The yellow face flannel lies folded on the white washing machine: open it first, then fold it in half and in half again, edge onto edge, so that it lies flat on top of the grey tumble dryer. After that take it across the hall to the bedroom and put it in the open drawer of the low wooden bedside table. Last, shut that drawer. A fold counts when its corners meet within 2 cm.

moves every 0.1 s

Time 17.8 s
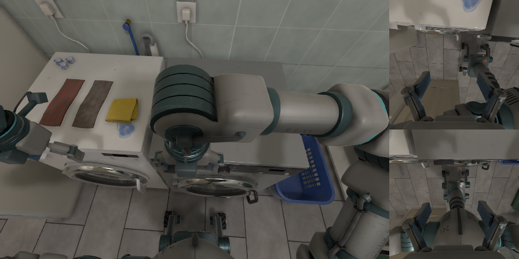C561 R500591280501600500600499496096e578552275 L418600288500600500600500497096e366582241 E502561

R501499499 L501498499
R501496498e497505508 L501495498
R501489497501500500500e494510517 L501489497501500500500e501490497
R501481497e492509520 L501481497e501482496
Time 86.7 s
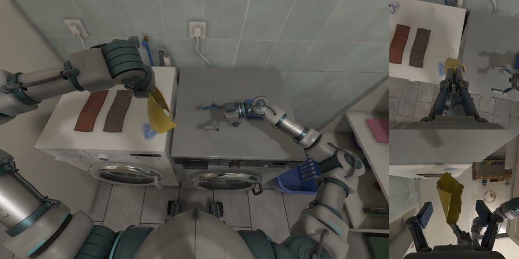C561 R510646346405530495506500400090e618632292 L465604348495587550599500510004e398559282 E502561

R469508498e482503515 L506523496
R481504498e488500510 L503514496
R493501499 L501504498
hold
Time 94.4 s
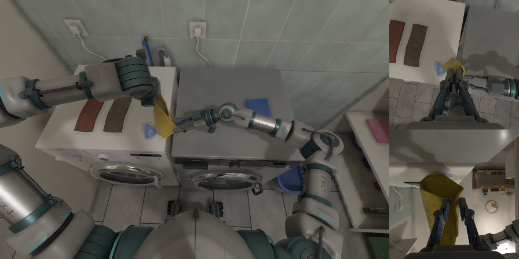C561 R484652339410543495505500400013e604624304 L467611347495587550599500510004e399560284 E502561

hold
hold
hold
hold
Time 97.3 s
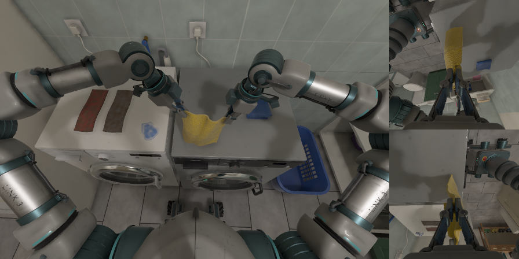C561 R532620329480598499498499400003e611575288 L493612331543590499525489596004e401564290 E502561

R521485494500501488500 L511499492491487490500
R520485495500501488500 L511500493491487490500
R517492500500501489500 L509504498492488491500
R514502507500500491500 L507511505494490493500
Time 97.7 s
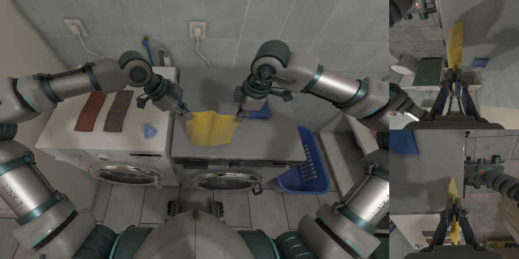C561 R541616329496600500496500400003e610571286 L497614330555583498507498600004e398567291 E502561

R509518518500500494500e493504510 L505523516496494496500e505511512
R505531527e492512515 L503534526e509515519
R502538531e492518518 L502539531e510520522
R501540533e491520519 L501540533e512523523
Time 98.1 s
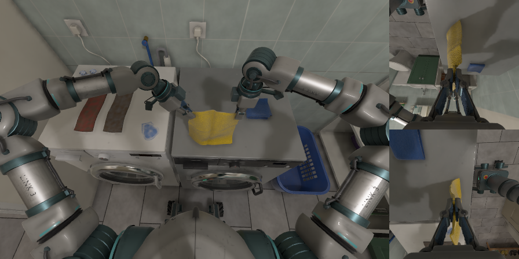C561 R543629340500600499496499400003e608575291 L498629341557582497504501600004e401573297 E502561

R501541533e490521520 L501540532e513525522
R501540532e488522520 L501539532e514526522
R500538532e487523520 L501538532e516527521
R500536533e484522519 L501535533e517527520
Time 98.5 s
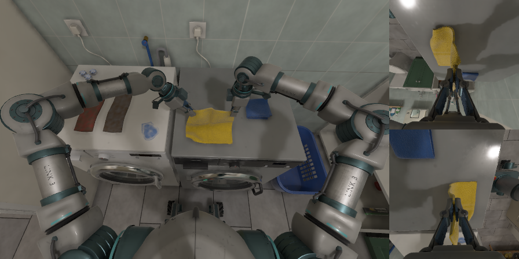C561 R543646354500600499497499400003e603584299 L499646356557582497504501600003e407583306 E502561

R501533535 L501532534e519528519
R501528535 L501528535e521528518
R500526535 L501525536e524527517
R500524536 L501522536
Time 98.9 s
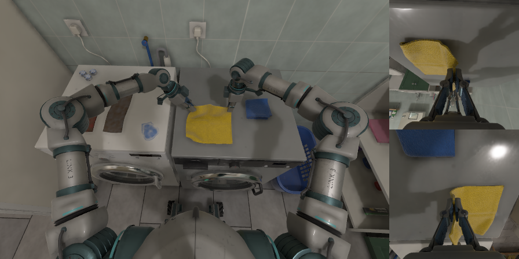C561 R544659370500600499497499400003e595592306 L499659371557582497504501600003e415595313 E502561

R501524536 L501523536
R501523535 L501522535
R500521527 L501517527
R500519518 L501511517e521523506
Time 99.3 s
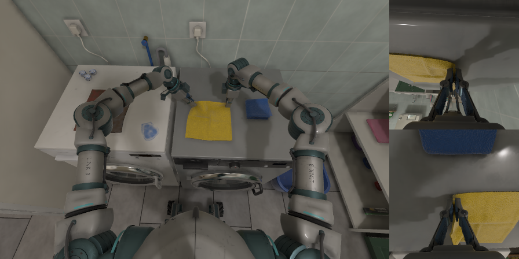C561 R545669383500600499497499400003e583601312 L500668384557582497504501600003e427606318 E502561

R500515509 L501506509
R499513504 L500504504
R499508501 L500502501
hold
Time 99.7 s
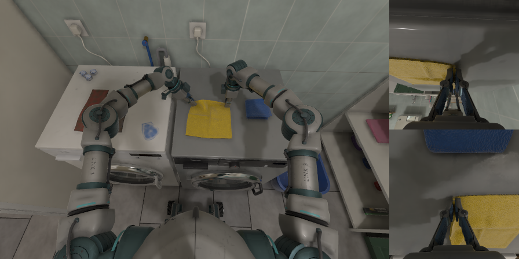C561 R545672386500600500497500400003e580605315 L500670387557582498504500600003e430610320 E502561

hold
hold
R499490492 L499487492
R498473484 L498474485
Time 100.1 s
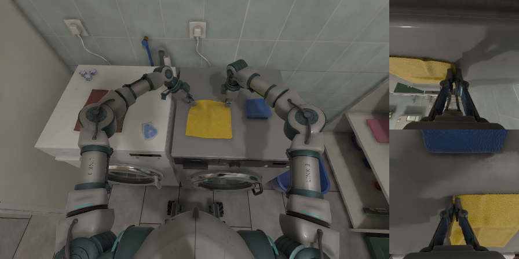C561 R544670383500600500497500400003e581604313 L500667384557582498503500600003e429609318 E502561

R499461477 L497465479
R499459472 L497466473500500499500
R498464468 L496469469
R498471465e518479488 L496473467e480478488
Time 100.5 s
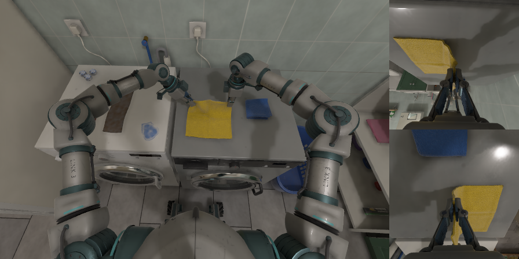C561 R544656374500600501497501400003e591593308 L499656375557582499503499600003e417599315 E502561

R498481464 L495481467
R498491463 L495491466
R498504464 L496505466
R498514467 L497515469
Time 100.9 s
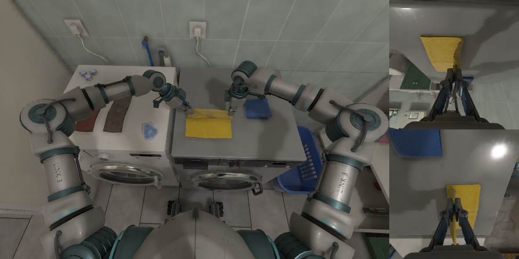C561 R543654358500600501497501400003e600588302 L497653360557582498503500600003e408592310 E502561

R498521470 L497521472
R499523474 L497523475
R499523477 L498523478
R499521480e505507499 L499521482e499506501
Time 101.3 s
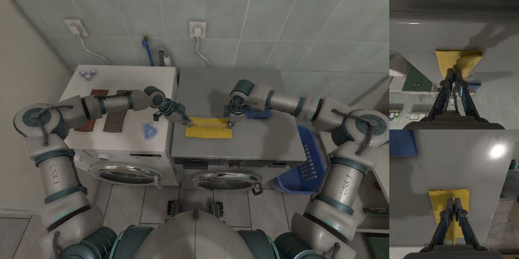C561 R543664347500600500497500400003e606591300 L496664350557582498504500600003e403595308 E502561

R500513487e502504500 L499513489e501502501
Re500502501 Le502502501
L500499498
R500499499
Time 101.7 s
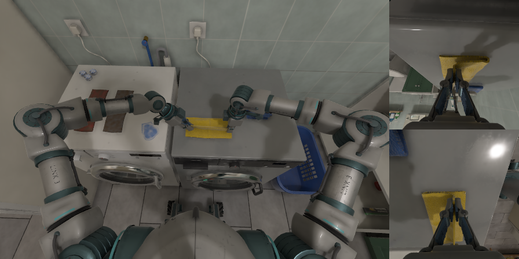C561 R543666345500600500497500400003e606592300 L496666349557582498504500600003e402595307 E502561

R500500499 L500499498
R500504498 L499503495
R499507496500500500525 L498507492500500500524
R499505492 L498505490
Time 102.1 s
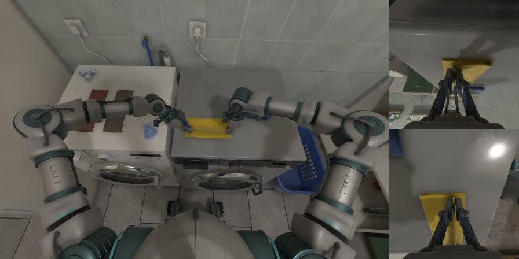C561 R542669344500600499497499400011e606593300 L496669346557582498504500600011e402595307 E502561

R499500489500500500540 L499500488500500500540
R500497487500500500537 L500497487500500500538
R501495487 L499495487
R505487489 L495487490
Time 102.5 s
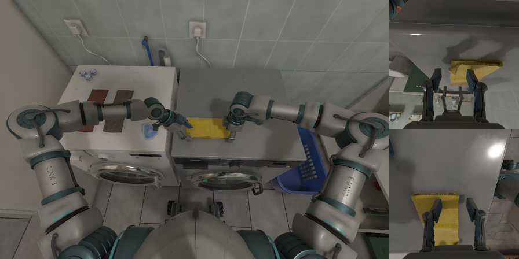C561 R543668339500600500497500400055e608592299 L495667342557582498504500600055e400594306 E502561

R509478492 L490479493
R510474493 L489474493
R510475493 L489475494
R506484496 L493484496
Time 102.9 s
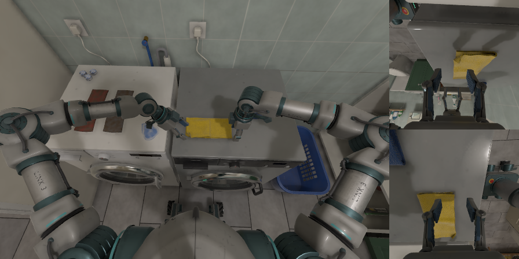C561 R547658337499600500497500400055e613589294 L491658340558582498504500600055e395590301 E502561

R503494498
hold
hold
R499499504501494501500e497499502 L503500500502506505492e514494508
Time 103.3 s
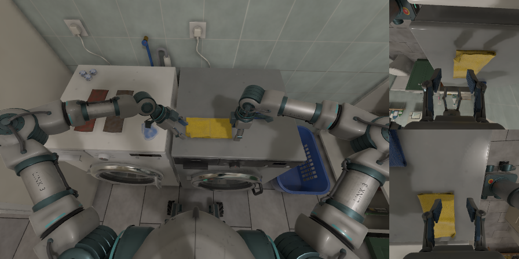C561 R547658337499600499498499400055e613588293 L490658340557582497505500600055e394590300 E502561

R499499508502487501497 L506502502504512510484
R500499510502483501500 L508502504505514511500
R500500511502483501500 L508503504505514511492
R499500510502483502500 L507503504505514512500
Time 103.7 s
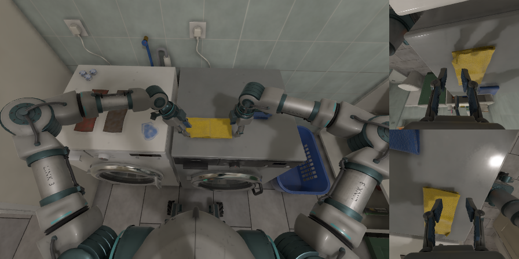C561 R547658342497600501522502402052e613589294 L493659342542591493526496597031e404586306 E502561

R498500509502483502500 L507502503505514512491
R499499510502484501500 L508502503506514511500
R499499510502484501497 L507502504506514511492
R498499510502483501500 L507502504505514511500
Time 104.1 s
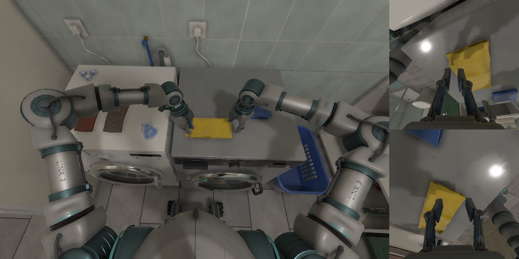C561 R546658346495600503545505411048e612592296 L496661344524597493546495588015e415584310 E502561

R498499510502483501497 L507502504505514511493
R498499510502484501500 L507503503505514511500e530494506
R499500510502484501500 L506503503505513511493
R499499508502483502500 L505503503505513511500
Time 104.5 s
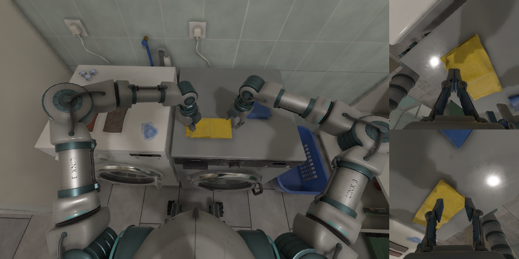C561 R546659351492600503566508425047e610594297 L499662346507600496564498577000e427581312 E502561

R498499507502483502500e497503503 L504505503505512509500
R498500504502483501500 L503507502503507505500
R498499502502482501500 L501509500501503502500
R499499500502482501500 L499511499
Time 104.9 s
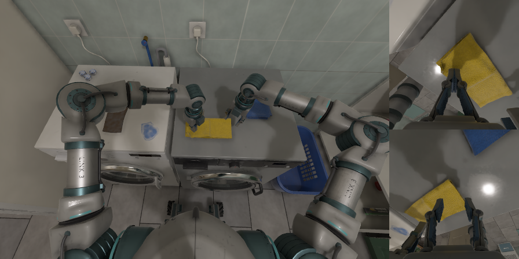C561 R545659353489599503581511442047e610595298 L500665346500600499571501570000e434581313 E502561

R499500499502482502500 L498512498
R499500499502482502500 L495508495
R499499499502482501500 L492504493
R498499499502482501500 L490501491
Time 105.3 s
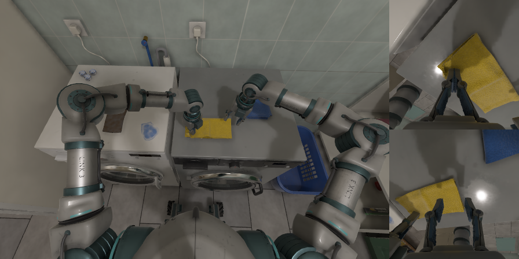C561 R545660353486599502594514470047e611597297 L498670345500600500571501570000e432583314 E502561

R498499499502482501500 L489499490
R499499499502482501500 L489499489
R500499499502483501500 L490500490e492496497
R500499499501489501500 L493503493
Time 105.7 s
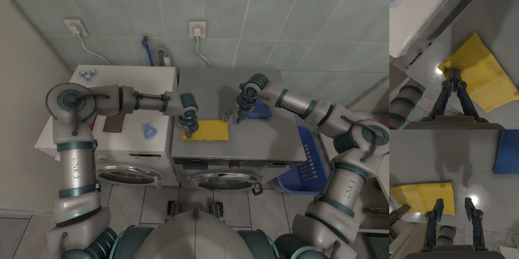C561 R545660353483599500598517495047e612599297 L495670341500600500571500570000e428581313 E502561

L496503497
R499499499 L498491498
L498478498
L498470498
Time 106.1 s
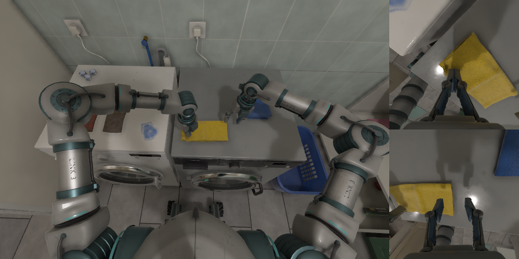C561 R545660353483599500598517496047e612600297 L494665340500600500571500570000e427579311 E502561

L498470498
L499480499
hold
hold
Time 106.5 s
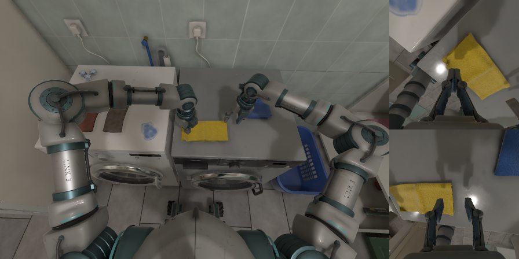C561 R545660353483599500598517496047e612600297 L494659341500600500571500570000e426576310 E502561

hold
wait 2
R498498498
hold
hold
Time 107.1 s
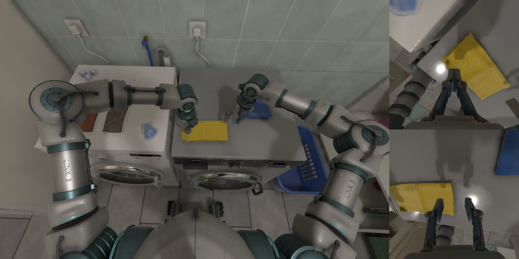C561 R545660353483599500598517496047e612600297 L494659340500600499571501570000e426576310 E502561

hold
R492507496500499498500 L501499497501507500500
R485516493500499496500e487501510 L504500496501515500500e504502502
R482521491500499495500 L504501496500518500500
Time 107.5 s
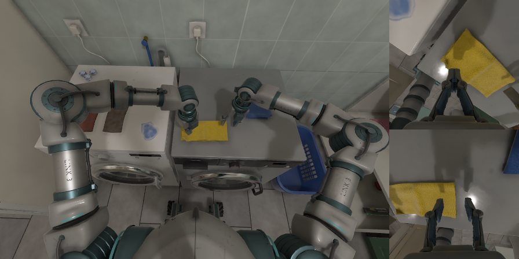C561 R541665351487599500599513497047e610600299 L495659340500600500580500560000e426576310 E502561

R484520492500499496500 L504501497500518500500
R490518494500499497500 L504501497500517500500
R496514497 L504500497500514500500
R498507498 L503499497500509500500
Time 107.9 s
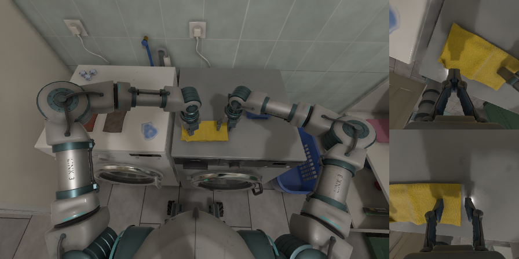C561 R538672350490600500600510498047e606602302 L497660339499600500592500540000e427578311 E502561

hold
L499499499
hold
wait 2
R500501499
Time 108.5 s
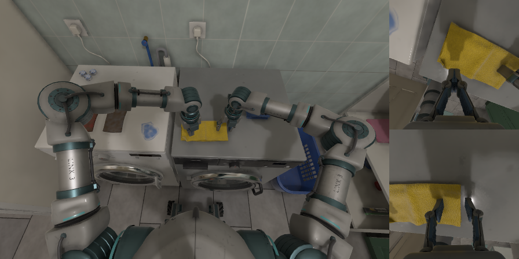C561 R538672350490600500599510498047e606602302 L497660339499600500592501539000e428579312 E502561

R500503499
hold
hold
hold
R498502499500500500491
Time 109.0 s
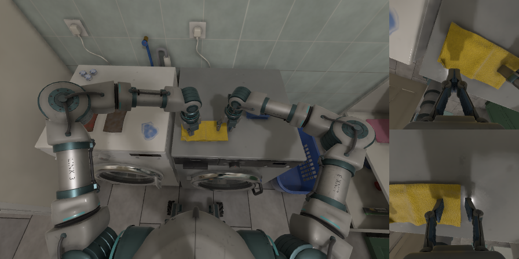C561 R538673350490600500600510498047e606603303 L497660339499600500592501539000e428579312 E502561

R496502499500500501483
R494502499
R494502499500500502490
R495502499500500503490
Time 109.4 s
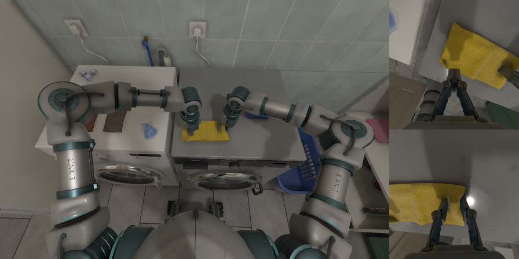C561 R536672350489599500599511498025e606603303 L497660339499600500592501539000e428579312 E502561

R496502499500500503490
R496502499500500504500
R496502499500500505500
hold
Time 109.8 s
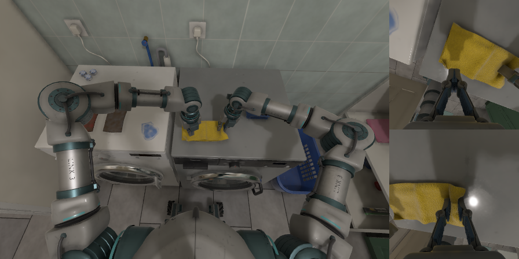C561 R535672350482598500598518498015e607604302 L497660339499600500592501539000e428579312 E502561

hold
R498502499
hold
L499500500500499500500
L497505503500493500500
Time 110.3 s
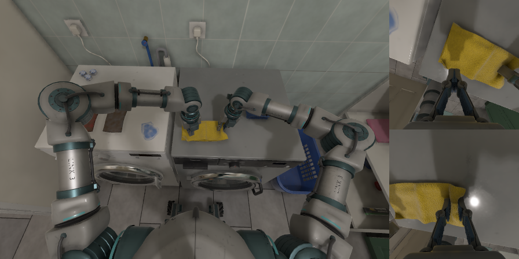C561 R534672350481598500598519498015e607605302 L497661339499600500592501540000e427579312 E502561

L496511505500486499500
L496515506500485499500e504505503
L496515504500489500500e505505503
L494512499500494500500
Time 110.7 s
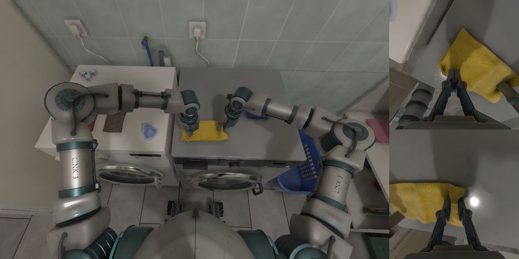C561 R534672350481598500598519498015e607605302 L496667341500600500582501557000e428581313 E502561

L491508494
L488504492
L488503491
L489504492
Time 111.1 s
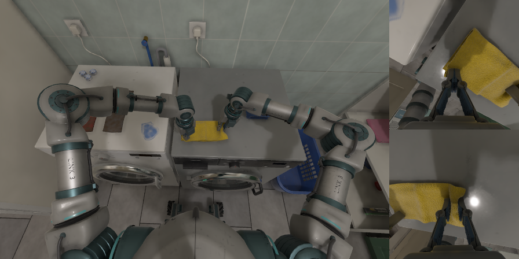C561 R534672350482598500598518498015e607605302 L492670338500600500582500557000e425581312 E502561

L491505493
L493506495
L495507497
hold
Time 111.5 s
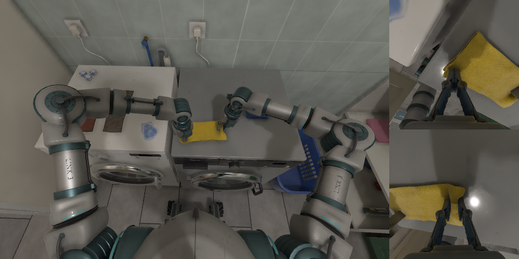C561 R534672350481598500598519498015e607605302 L490671337500600500582499557000e422581312 E502561

L497504498
L498492499
L499479499
L501469501
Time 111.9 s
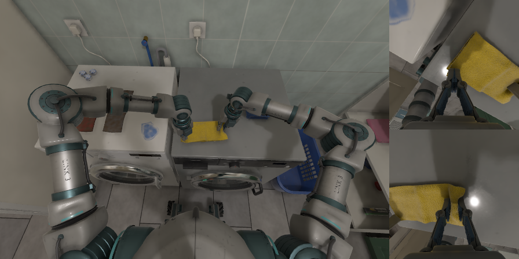C561 R534672350482598500598518498015e607605302 L490666337500600500582500557000e422580311 E502561

L502468501e502486494
L501479501
hold
hold
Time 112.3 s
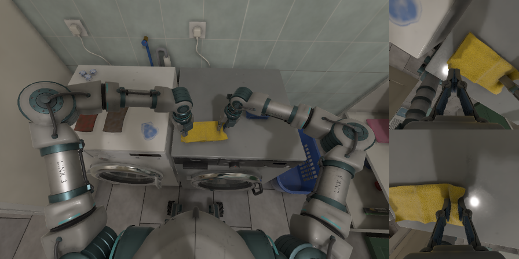C561 R534672350481598500598519498015e607605302 L490659337500600500582500557000e422576309 E502561

hold
L499499499
hold
R498502499500500500497 L493497499501502498510
L481494499503507494508
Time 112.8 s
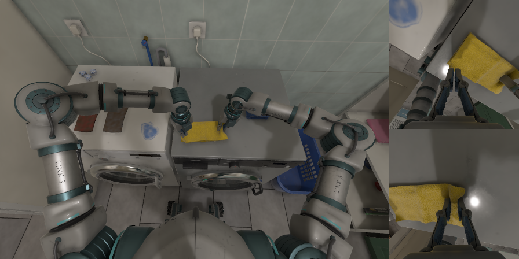C561 R534672350481598500598519498014e607605302 L488658337502600501583498555009e420576308 E502561

R498502499500500500497 L473492499504511491510
L470492498504513490500
R498501499500500499497 L471492498504513490506
R499501499499500499497 L471492499504512491500
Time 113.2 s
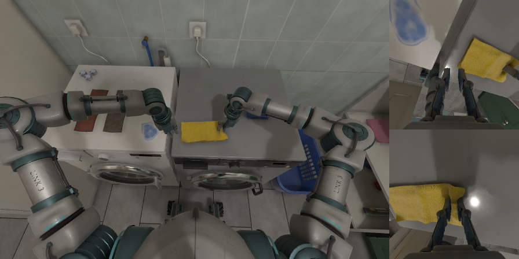C561 R534672350481598500598519499012e607605302 L477655337517598505591482538017e401579301 E502561

R499502499499500500496 L471492499503512491506e461514478
R499501499 L471492498503513491500
R499501499 L472491498504513491506
L472492498504512491500
